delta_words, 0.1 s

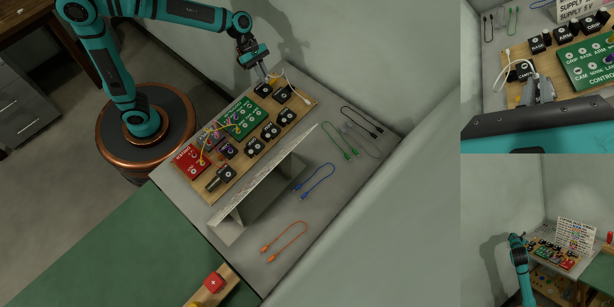R 75 929 777, 44 68 -59, -80 0 -59, 11. Camera 1019, -6 90 43, 100 7 0

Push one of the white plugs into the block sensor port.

R left 1 down 17 near 1 tipnear 1 close 11
